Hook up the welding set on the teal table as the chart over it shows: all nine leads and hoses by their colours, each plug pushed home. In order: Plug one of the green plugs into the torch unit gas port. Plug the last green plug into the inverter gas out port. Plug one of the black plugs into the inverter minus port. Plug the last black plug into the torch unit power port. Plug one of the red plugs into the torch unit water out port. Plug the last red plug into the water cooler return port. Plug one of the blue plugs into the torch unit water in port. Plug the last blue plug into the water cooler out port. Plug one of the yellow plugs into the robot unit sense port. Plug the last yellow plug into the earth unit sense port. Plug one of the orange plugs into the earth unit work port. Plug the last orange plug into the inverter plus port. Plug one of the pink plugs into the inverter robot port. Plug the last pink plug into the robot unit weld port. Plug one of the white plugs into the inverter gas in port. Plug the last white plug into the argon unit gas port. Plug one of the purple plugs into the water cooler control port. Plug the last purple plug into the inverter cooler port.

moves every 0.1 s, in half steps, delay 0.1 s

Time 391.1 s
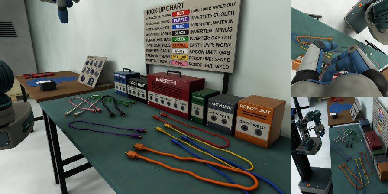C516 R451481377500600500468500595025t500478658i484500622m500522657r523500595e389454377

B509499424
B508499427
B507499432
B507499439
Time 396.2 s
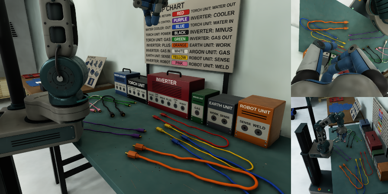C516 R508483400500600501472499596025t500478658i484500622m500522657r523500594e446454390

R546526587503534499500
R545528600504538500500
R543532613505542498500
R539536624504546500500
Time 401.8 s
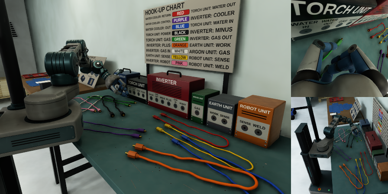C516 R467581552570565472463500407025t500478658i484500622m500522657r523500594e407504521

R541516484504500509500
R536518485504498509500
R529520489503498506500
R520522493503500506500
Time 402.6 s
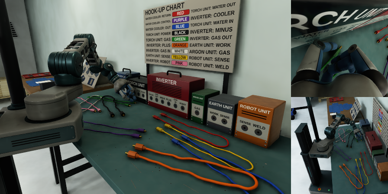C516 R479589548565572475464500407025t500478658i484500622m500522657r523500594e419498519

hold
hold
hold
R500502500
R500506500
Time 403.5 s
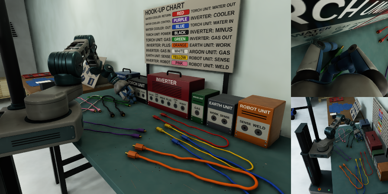C516 R479591548565572475464500407025t500478658i484500622m500522657r523500594e419500519

R500510500
R500510500
R500500500t500499500
Rm500499501
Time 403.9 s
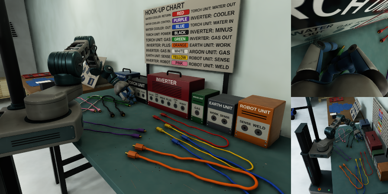C516 R479592548565572475464500407025t500478658i484500622m500522657r523500594e419501519

Rt500498500
Rt500499500
hold
Rt500501500m500501500
Rm500501499
R500502500498498492500m500502499
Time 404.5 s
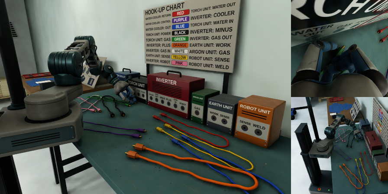C516 R479592548565572475464500407025t500477658i484500622m500522658r523500594e419501519

R500502500494498483500m500502499
R497502501493498484500m500501500
R498500499496500491500
R501500498499500497500m500499501
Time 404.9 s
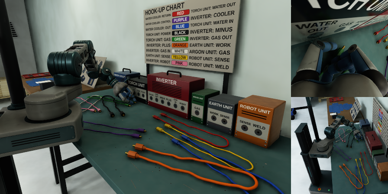C516 R479592548571565473465500406026t500478657i484500622m500523657r523500594e416506521

R500500500
Rm500499500
hold
hold
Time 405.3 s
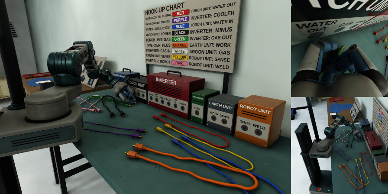C516 R479592548571565473465500406025t500478657i484500622m500522657r523500594e416507521

R500502500
hold
hold
Rt500502500m500495500
Rt500509500
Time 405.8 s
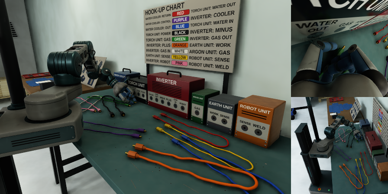C516 R479592548571565473465500406025t500478657i484500622m500522657r523500594e416507521

Rt500507501m500495500
Rt500508501m500497500
Rt500507500m500497500
Rt500506498m500495499
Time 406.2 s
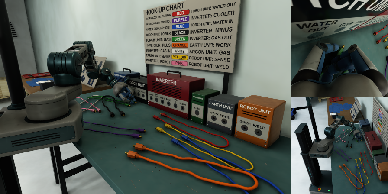C516 R479592548571565473465500406014t500485659i484500622m500518658r523500594e415507521

Rt500504496m500492498
Rt500496498m500490497
Rt500492499m500489496
Rt500493499m500490495
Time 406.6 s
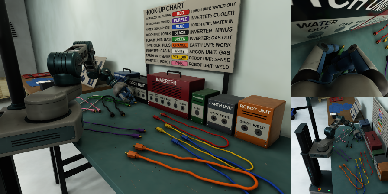C516 R479592548571565473465500406014t500483658i484500622m500516658r523500594e415507521

Rt500497498m500494496
Rt500503498m500500498
Rt500510498m500505500
Rt500507502m500507502
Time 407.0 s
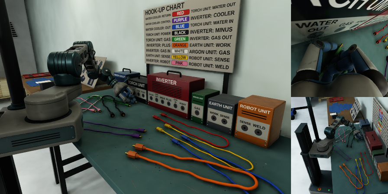C516 R479593548571565473465500406014t500478657i484500622m500511656r523500594e416507521

Rt500508501m500488494
Rt500508501
Rt500509499m500486493
Rt500511497
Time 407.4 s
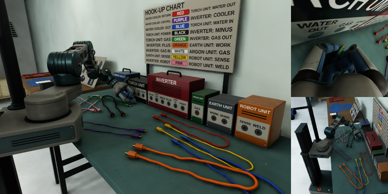C516 R479592548571565473465500406012t500484660i484500622m500515657r523500594e415507521

Rt500512494
Rt500508495
R502504497t500502496
Rt500499497
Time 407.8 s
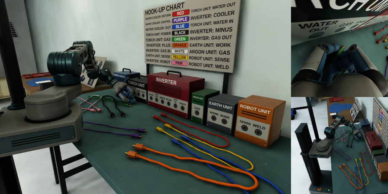C516 R479592548571565473465500406012t500485660i484500622m500516657r523500594e415507521

Rt500499497
hold
hold
hold
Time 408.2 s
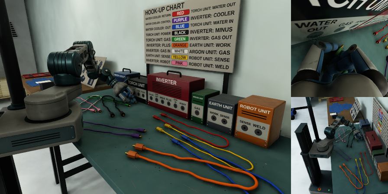C516 R479592548571565473465500406012t500480658i484500622m500512655r523500594e415507521

Rt500508500m500491497
Rt500508501m500490495
Rm500489494
Rt500511498
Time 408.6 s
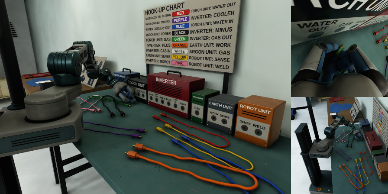C516 R479592548571565473465500406012t500482660i484500622m500513656r523500594e415507521

Rt500515494
Rt500518490
Rt500513492
hold
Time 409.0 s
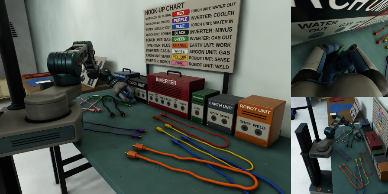C516 R479592548571565473465500406011t500486659i484500622m500516657r523500594e415507521

hold
hold
hold
hold
R498488499500498500500
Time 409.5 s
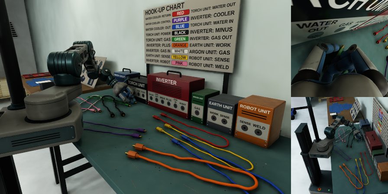C516 R479592548571565473465500406011t500486658i484500622m500516657r523500594e415507521

R497476498499492502500
R495474497501480503500
R496480495503468504500
R497484494502460505500
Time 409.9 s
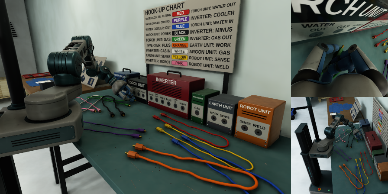C516 R478589548573566481474500403011t500486658i484500622m500516657r523500594e415500519

R497484494501456507500
R498482492500452509500
R498480492500450509500
R498480492498448508500
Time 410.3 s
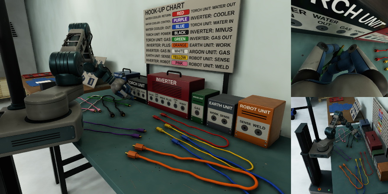C516 R477585548571570508512500401011t500486658i484500622m500516657r523500594e418481509

R498482492499448506500
R499484490499452506500
R499484490498454508500
R503488495496458507500
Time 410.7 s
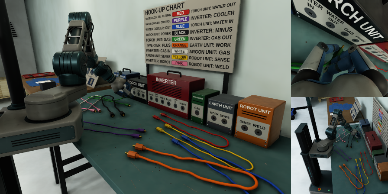C516 R476581547561573531545500411011t500486658i484500622m500516657r523500594e424471499

R508492498497462505500
R511500504498474503500
R514506508499484502500
R512506507
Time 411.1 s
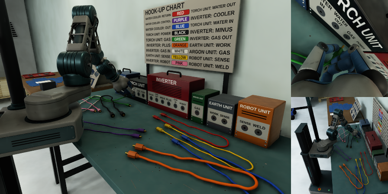C516 R478581547553575541561500421011t500486658i484500622m500516657r523500594e431468494

hold
hold
hold
R500500500
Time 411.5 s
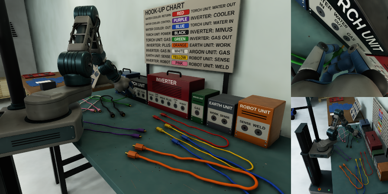C516 R479581548552575542563500422011t500486658i484500622m500516657r523500594e433468494

hold
hold
R505498507500494500500
R511498513500490500500
R516498513500490500500
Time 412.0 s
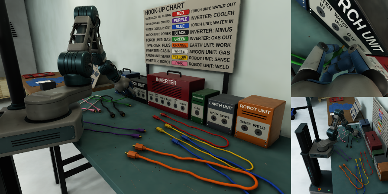C516 R479581548551575542564500423011t500486658i484500622m500516657r523500594e433468494

R512500511500492500500
R509500509500494500500
R507500508
R506498506502498501500
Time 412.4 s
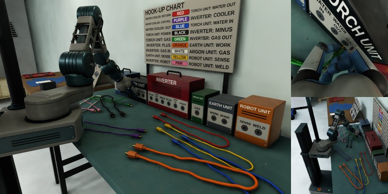C516 R481581551549575545568500427011t500486658i484500622m500516657r523500594e437469493

hold
R501500498
hold
hold
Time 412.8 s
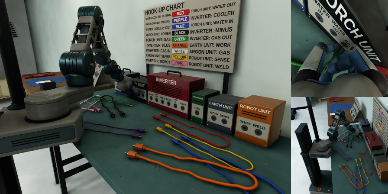C516 R482581552548575546569500427011t500486658i484500622m500516657r523500594e438469493

hold
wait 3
R502500501
R503500502
R507500504
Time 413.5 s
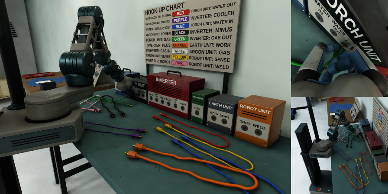C516 R482581552548575546569500427011t500486658i484500622m500516657r523500594e438469493

R509500505
hold
hold
hold
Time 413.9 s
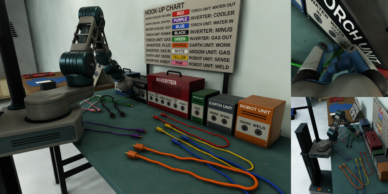C516 R483581553548575546569500427011t500486658i484500622m500516657r523500594e439469493

R502498501
hold
hold
hold
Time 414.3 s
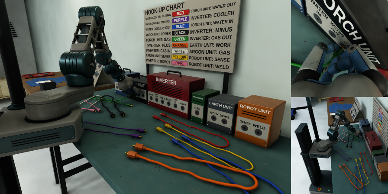C516 R483581553548575546569500427011t500486658i484500622m500516657r523500594e439469493

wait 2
R507500504
R510498506
R513498505
R515498506
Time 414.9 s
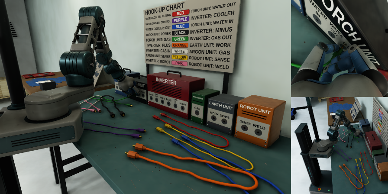C516 R484581553548575546569500427011t500485658i484500622m500516657r523500594e439469493

R511500504
R513498505
hold
hold
